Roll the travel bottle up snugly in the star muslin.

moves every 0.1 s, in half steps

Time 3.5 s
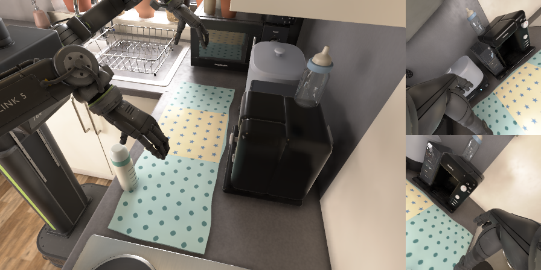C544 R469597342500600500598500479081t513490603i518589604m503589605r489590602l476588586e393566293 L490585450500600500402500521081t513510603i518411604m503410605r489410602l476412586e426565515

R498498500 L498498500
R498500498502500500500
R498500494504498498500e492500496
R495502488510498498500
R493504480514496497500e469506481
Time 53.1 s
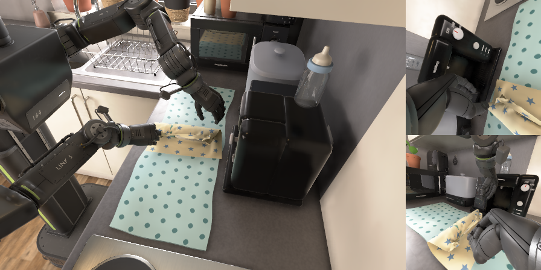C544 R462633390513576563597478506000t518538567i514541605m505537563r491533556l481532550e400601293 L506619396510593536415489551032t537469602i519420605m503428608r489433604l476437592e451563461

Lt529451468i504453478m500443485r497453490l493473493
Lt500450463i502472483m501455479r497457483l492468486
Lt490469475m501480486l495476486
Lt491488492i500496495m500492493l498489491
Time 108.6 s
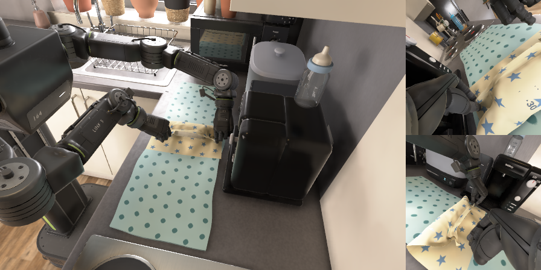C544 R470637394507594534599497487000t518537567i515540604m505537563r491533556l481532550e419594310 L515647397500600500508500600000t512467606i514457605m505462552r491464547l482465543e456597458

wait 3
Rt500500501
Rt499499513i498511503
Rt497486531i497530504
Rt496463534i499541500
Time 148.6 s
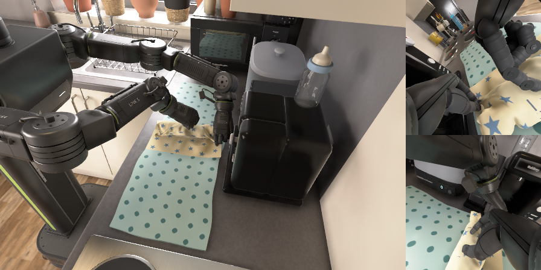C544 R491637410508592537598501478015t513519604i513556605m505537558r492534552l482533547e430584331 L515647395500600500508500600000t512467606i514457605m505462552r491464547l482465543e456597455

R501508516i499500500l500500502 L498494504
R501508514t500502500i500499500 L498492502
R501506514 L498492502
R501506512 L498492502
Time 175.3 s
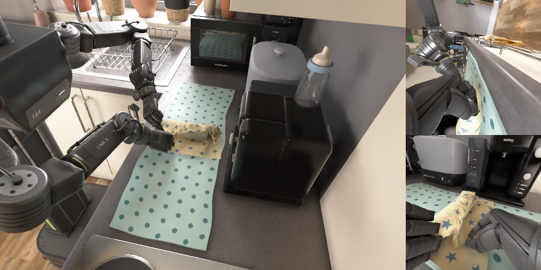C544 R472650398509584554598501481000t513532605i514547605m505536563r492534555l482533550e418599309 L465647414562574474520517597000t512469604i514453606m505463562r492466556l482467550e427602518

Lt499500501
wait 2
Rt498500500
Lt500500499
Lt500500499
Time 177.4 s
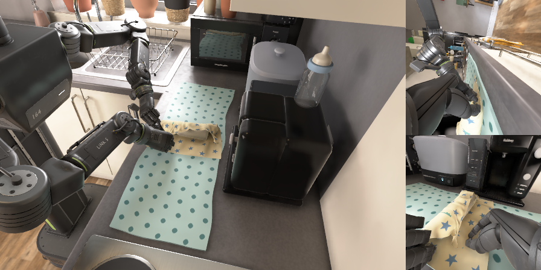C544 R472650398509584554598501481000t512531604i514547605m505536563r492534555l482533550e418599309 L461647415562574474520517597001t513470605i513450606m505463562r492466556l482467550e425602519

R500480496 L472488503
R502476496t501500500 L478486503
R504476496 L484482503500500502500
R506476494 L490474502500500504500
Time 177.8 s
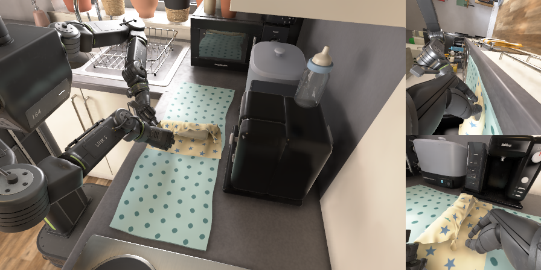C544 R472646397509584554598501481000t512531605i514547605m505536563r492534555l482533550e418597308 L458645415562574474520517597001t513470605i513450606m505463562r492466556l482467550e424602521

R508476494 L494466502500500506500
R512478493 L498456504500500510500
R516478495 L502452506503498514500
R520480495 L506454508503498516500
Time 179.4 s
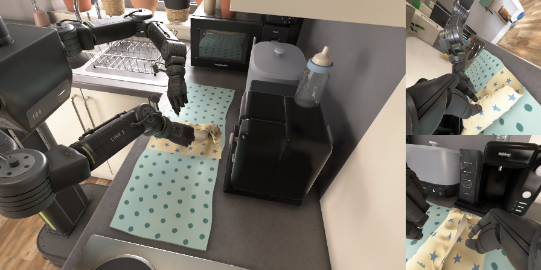C544 R489639394509584554598501481000t513531605i514547605m505536563r492534555l482533550e421591312 L482630416518597483505516599001t513471605i513450606m505463562r492466556l482467550e437590510

L561508487503496526500
L558514489503496526500
L554516490503496524500
L546516492503496520500
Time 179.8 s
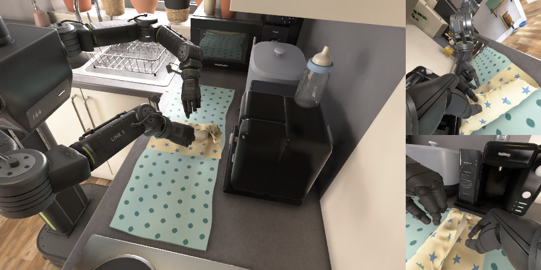C544 R489639394509584554598501481000t513531605i514547605m505536563r492534555l482533550e421591312 L490632414505599485501515599001t513471605i513450606m505463562r492466556l482467550e443592502

L538514492503498516500
L528510493503498512500
L518506493
L510504496
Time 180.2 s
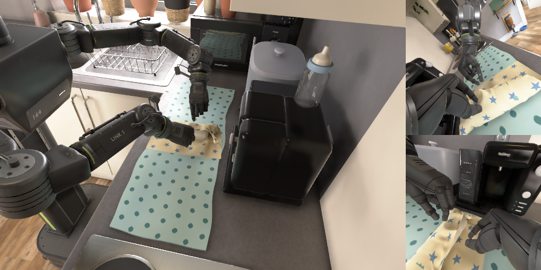C544 R489639394509584554598501481000t513531605i514547605m505536563r492534555l482533550e421591312 L495634413498599486500514599001t513471605i513450606m505463562r492466556l482467550e447593496

Le506496490
hold
L498500500500500500500
L496500500
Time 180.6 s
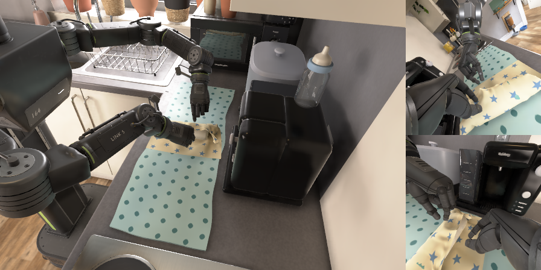C544 R489639394509584554598501481000t513531605i514547605m505536563r492534555l482533550e421590312 L495635413498599486499514599001t513471605i513450606m505463562r492466556l482467550e447592495

hold
Rt500498500i499503500
R496496502t500492500i499509500
R496494504i499508500
R498488510
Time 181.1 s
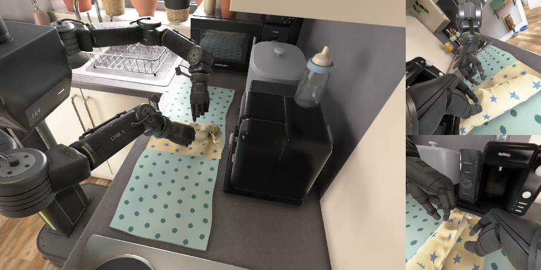C544 R489639394509584554598501481007t512525605i513554605m505536563r492534555l482533550e421590312 L495635413498599486499514599001t513471605i513450606m505463562r492466556l482467550e447592495

R501484514
R503484520
R503486522
R503490526
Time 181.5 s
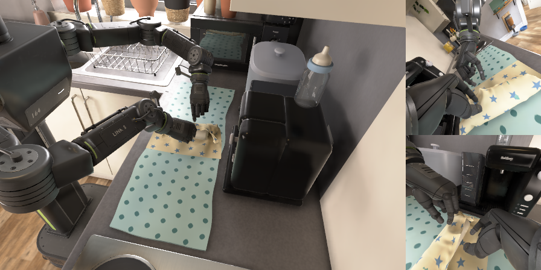C544 R489637397509584554598501481010t513523604i513555605m505536563r492534555l482533550e422589314 L495635413498599486499514599001t513471605i513450606m505463562r492466556l482467550e447592495

R505492526 L498498498
R505496524
R503498524
R501502520
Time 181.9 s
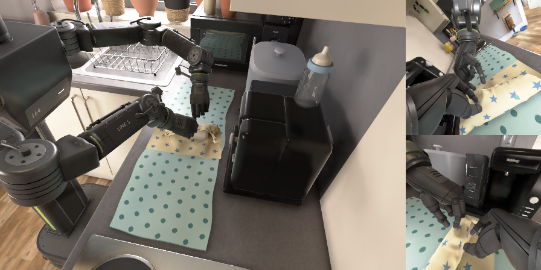C544 R490636401509584554598501481010t513523605i513555605m505536563r492534555l482533550e424589317 L495635413498599486499514599001t513471605i513450606m505463562r492466556l482467550e447592495

R499504514
R499508512
R498510508
R496510506
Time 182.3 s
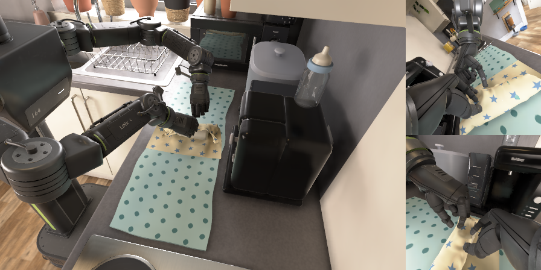C544 R491637403509584554598501481010t513523605i513555605m505536563r492534555l482533550e425590319 L495635413498599486499514599001t513471605i513450606m505463562r492466556l482467550e447592495

R496508502
R496506500
hold
hold
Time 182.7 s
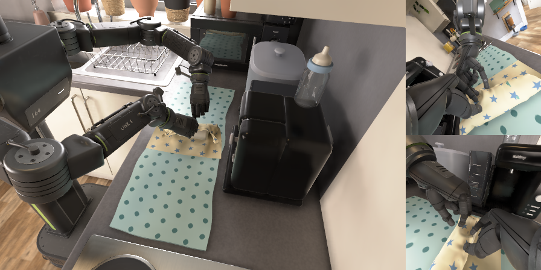C544 R491638403509584554598501481010t513523605i513555605m505536563r492534555l482533550e425591319 L495634413498599486499514599001t513471605i513450606m505463562r492466556l482467550e447592495

hold
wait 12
Rt500504500i500496500
Rt500506500i500495500
Ri501494500
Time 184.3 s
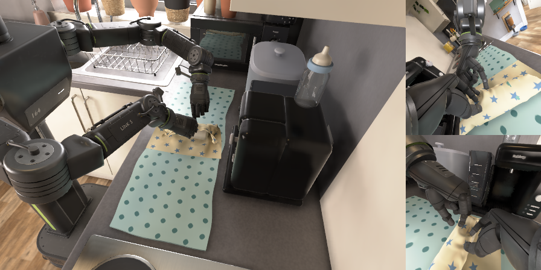C544 R491639403509584554598501481006t513526605i513552606m505536563r492534555l482533550e425591319 L495635413498599486499514599001t513471605i513450606m505463562r492466556l482467550e447592495

Rt500505500i501494500
Rt500505500i501494500
Rt500505500i501494500
Rt500505500i501494499
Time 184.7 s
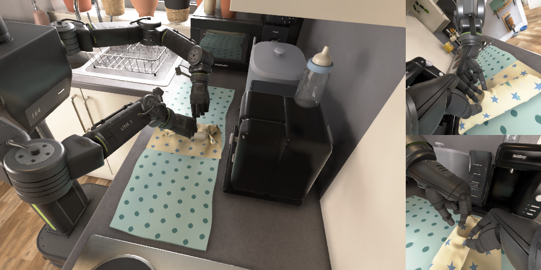C544 R491639403509584554598501481000t513532605i514546606m505536563r492534555l482533550e425591319 L495635413498599486499514599001t513471605i513450606m505463562r492466556l482467550e447592495

Rt500505500i501494499
Rt500506500i501494498
Rt500508499
Rt501509497i501493498
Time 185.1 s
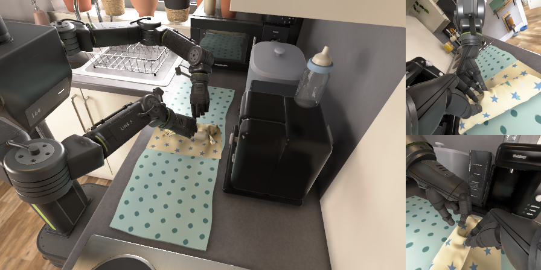C544 R491639403509584554598501481000t512532606i515543605m505536563r492534555l482533550e425591319 L495635413498599486499514599001t513471605i513450606m505463562r492466556l482467550e447592495

Rt502518494i502485494m500500498r500500498l500500499
Rt502525491i503479490m500500497l501500498
Rt502526490r500500497
Rm500500497l501500498
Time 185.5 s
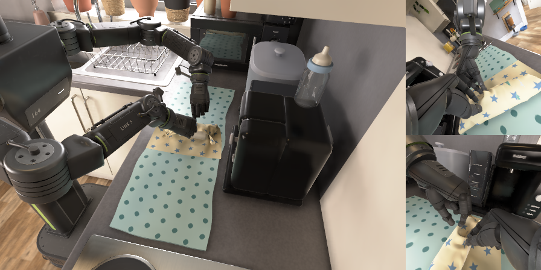C544 R491639403509584554598501481000t512534606i515544606m505536560r492534553l483533548e425591319 L495635413498599486499514599001t513471605i513450606m505463562r492466556l482467550e447592495

R498498496i504478489r500500498l500500498
R496500494m500500497r500500498l500500498
R496500490r500500498l500500498
R495500488m500500497r500500498
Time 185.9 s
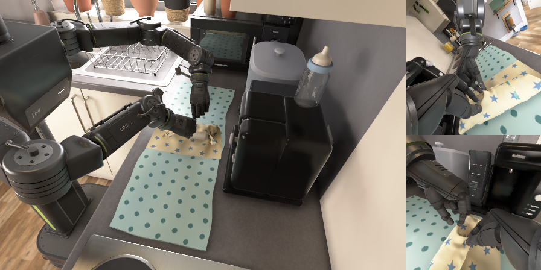C544 R490639403509584554598501481000t511534606i514544606m505536556r492533550l482533545e425591319 L495635413498599486499514599001t513471605i513450606m505463562r492466556l482467550e447592495

R495500488r500500498l500501498 L498502498
R495500488m500500498 L498506498
R495500488m500501498r499501498e498494496 L498510496
R498502490l500501499 L496512496
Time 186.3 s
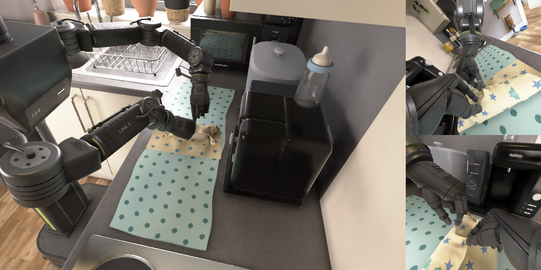C544 R490639401509584554598501481000t511534606i514544606m505537554r492534548l482534544e424591317 L495636413498599486499514599001t513471605i513450606m505463562r492466556l482467550e447593495

L496512496
Rr500501499 L496512496
L496510496
Rr500501500 L496508496
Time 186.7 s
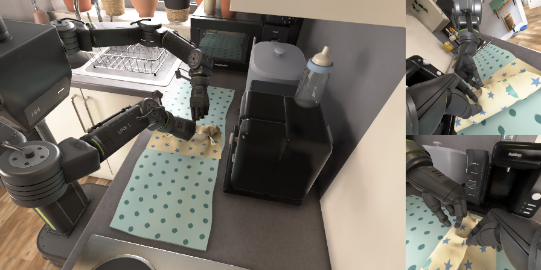C544 R490639400509584554598501481000t511534606i514544606m505537553r492535547l482535543e424591317 L495637412498599486499514599001t513471605i513450606m505463562r492466556l482467550e447593495

R498498496r500501500
R496500494 L496504498
R496502492
R496506490
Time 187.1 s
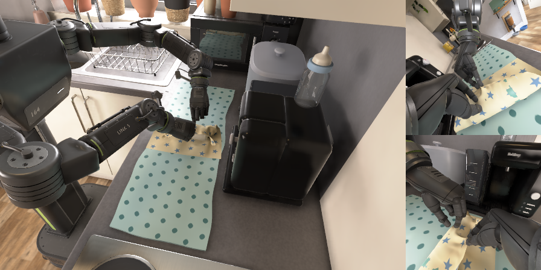C544 R490640400509584554598501481000t511534606i514544606m505537553r492536547l482535543e424591316 L495638412498599486499514599001t513471605i513451606m505463562r492466556l482467550e447594495

R495508488
R497508488 Li500499499
R497506488
R497506488 Li500499500
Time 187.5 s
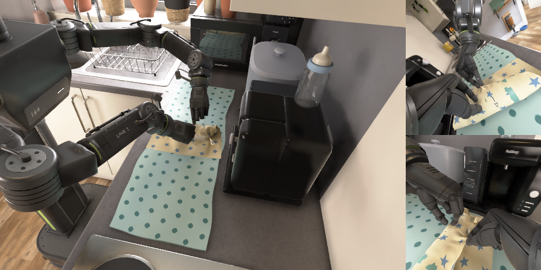C544 R490641398509584554598501481000t511534606i514544606m505537553r492536547l482535543e423592315 L495638412498599486499514599001t513470605i513451604m505463562r492466556l482467550e447594495

R495508488
R495508486
R493508486
R493508486
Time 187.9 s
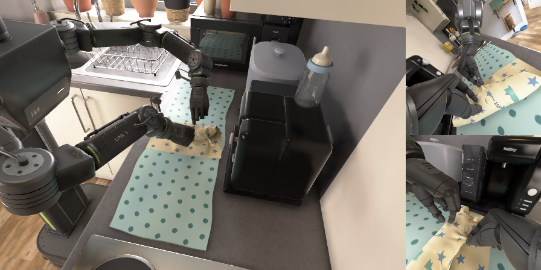C544 R489642396509584554598501481000t511534606i514544606m505537553r492536547l482535543e422592314 L495638412498599486499514599001t513470605i513450605m505463562r492466556l482467550e447594495

R493508488 Li500499501
R495508488
R496506490
R496504490
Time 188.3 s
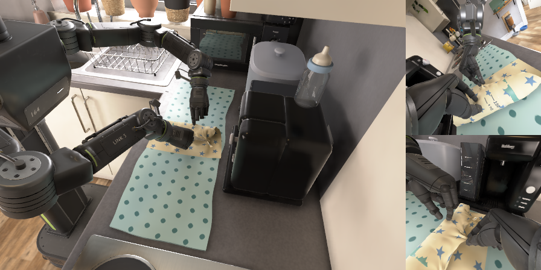C544 R489643395509584554598501481000t511534606i514544606m505537553r492536547l482535543e421593313 L495638412498599486499514599002t513470605i513449606m505463562r492466556l482467550e447594495

hold
hold
Li500501499
Li500502499
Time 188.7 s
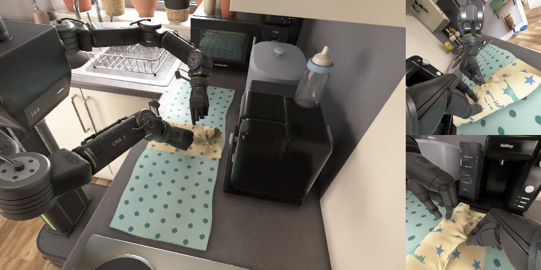C544 R488644394509584554598501481000t511534606i514544606m505537553r492536547l482535543e421593312 L495638412498599486499514599002t513470605i513449606m505463562r492466556l482467550e447594495

hold
hold
hold
Li500501500
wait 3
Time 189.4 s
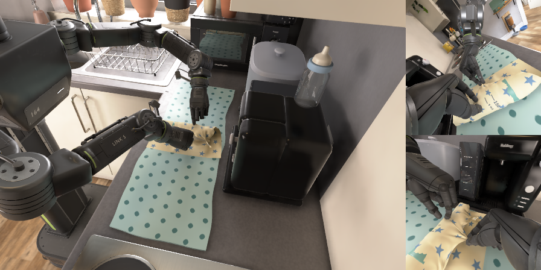C544 R488644394509584554598501481000t511534606i514544606m505537553r492536547l482535543e421593312 L495638412498599486499514599001t513470605i513451605m505463562r492466556l482467550e447594495

hold
Li499501500
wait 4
Li499500500
hold
hold
R500502500 Li499499500
R500504500
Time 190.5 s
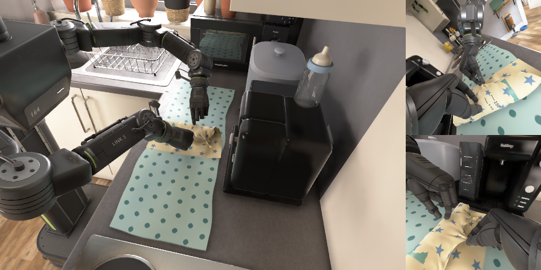C544 R489644394509584554598501481000t511534606i514544606m505537553r492536547l482535543e421593312 L495638412498599486499514599001t513471605i513451605m505463562r492466556l482467550e447594495

R500508502
R498510504
R498512506
R498512506
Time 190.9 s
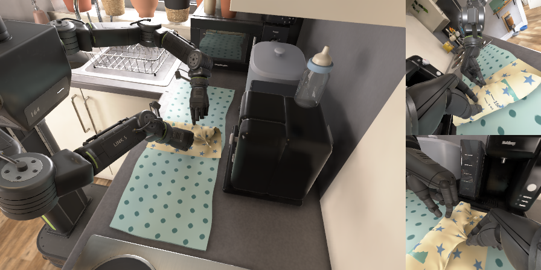C544 R489645395509584554598501481000t511534606i514544606m505537553r492536547l482535543e421594313 L495638412498599486499514599001t513471605i513450605m505463562r492466556l482467550e447594495

R500512506
R500512508
R500510510
R501510512
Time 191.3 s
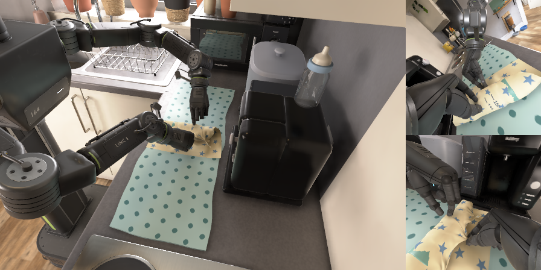C544 R489647396509584554598501481000t511534606i514544606m505537553r492536547l482535543e421596314 L495638412498599486499514599001t513471605i513450606m505463562r492466556l482467550e447594495

R501508514
R501508516
R501508514
R501506512
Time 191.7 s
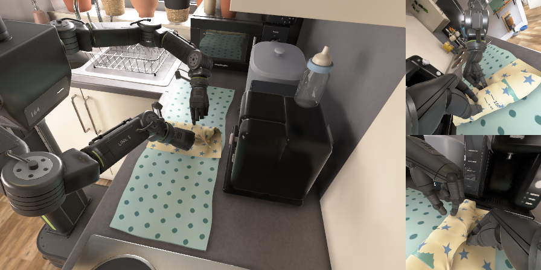C544 R490648398509584554598501481000t511534606i514544606m505537553r492536547l482535543e422597316 L495638412498599486499514599001t513471605i513450606m505463562r492466556l482467550e447594495

hold
Li500500499
hold
hold
hold
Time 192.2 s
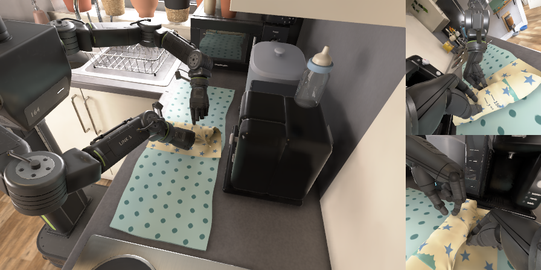C544 R490649399509584554598501481000t511534606i514544606m505537553r492536547l482535543e423598317 L495638412498599486499514599001t513471605i513450604m505463562r492466556l482467550e447594495

hold
Li499500501
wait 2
R498500500
Rt503518493i503483492m500500501r500500501l500500501 Li499499500
Rt502505497i501495497m500499505r500500503l501499503
